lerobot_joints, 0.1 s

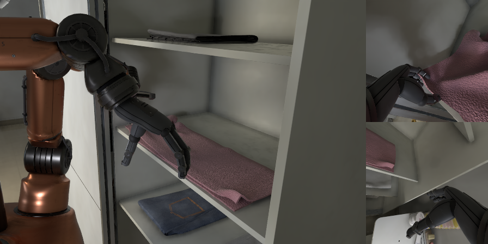R joints -25 2 2 96 -37 59 34, 446 -118 1162, 0 0 -100, 100 0 0, 81, tips 13 -10 103, 18 89 104, 3 90 105, -11 90 102. L joints -73 40 -135 127 -38 38 77, 167 510 1060, -14 23 -96, 32 -91 -26, 43, tips 13 -13 105, 18 -68 105, 3 -68 105, -11 -66 102. Torso joints 13. Camera 567 -532 1373, -17 94 -30, 98 19 3
{"right_j1.pos": -24.9, "right_j2.pos": 2.5, "right_j3.pos": 2.4, "right_j4.pos": 95.6, "right_j5.pos": -37.3, "right_j6.pos": 59.3, "right_j7.pos": 33.5, "right_grip.pos": 100, "right_thumb_x.pos": 12.5, "right_thumb_y.pos": -10.3, "right_thumb_z.pos": 103.3, "right_index_x.pos": 17.7, "right_index_y.pos": 89.0, "right_index_z.pos": 104.3, "right_middle_x.pos": 3.3, "right_middle_y.pos": 89.6, "right_middle_z.pos": 105.3, "right_ring_x.pos": -10.5, "right_ring_y.pos": 89.9, "right_ring_z.pos": 102.2, "left_j1.pos": -72.8, "left_j2.pos": 40.1, "left_j3.pos": -135.1, "left_j4.pos": 126.8, "left_j5.pos": -38.3, "left_j6.pos": 37.7, "left_j7.pos": 77.3, "left_grip.pos": 53, "left_thumb_x.pos": 12.5, "left_thumb_y.pos": -12.7, "left_thumb_z.pos": 104.9, "left_index_x.pos": 18.1, "left_index_y.pos": -68.0, "left_index_z.pos": 105.2, "left_middle_x.pos": 3.1, "left_middle_y.pos": -68.4, "left_middle_z.pos": 105.2, "left_ring_x.pos": -10.8, "left_ring_y.pos": -65.9, "left_ring_z.pos": 102.3, "t1.pos": 12.6}

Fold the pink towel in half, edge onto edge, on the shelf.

{"right_j1.pos": -24.9, "right_j2.pos": 2.5, "right_j3.pos": 2.4, "right_j4.pos": 95.6, "right_j5.pos": -37.3, "right_j6.pos": 59.3, "right_j7.pos": 33.5, "right_grip.pos": 100, "right_thumb_x.pos": 12.5, "right_thumb_y.pos": -10.3, "right_thumb_z.pos": 103.3, "right_index_x.pos": 17.8, "right_index_y.pos": 89.0, "right_index_z.pos": 104.3, "right_middle_x.pos": 3.3, "right_middle_y.pos": 89.6, "right_middle_z.pos": 105.3, "right_ring_x.pos": -10.6, "right_ring_y.pos": 89.9, "right_ring_z.pos": 102.2, "left_j1.pos": -72.8, "left_j2.pos": 40.1, "left_j3.pos": -135.1, "left_j4.pos": 126.8, "left_j5.pos": -38.3, "left_j6.pos": 37.7, "left_j7.pos": 77.3, "left_grip.pos": 50, "left_thumb_x.pos": 12.6, "left_thumb_y.pos": -12.8, "left_thumb_z.pos": 105.0, "left_index_x.pos": 17.2, "left_index_y.pos": -68.9, "left_index_z.pos": 105.2, "left_middle_x.pos": 3.9, "left_middle_y.pos": -61.6, "left_middle_z.pos": 104.9, "left_ring_x.pos": -10.8, "left_ring_y.pos": -66.4, "left_ring_z.pos": 101.6, "t1.pos": 12.6}
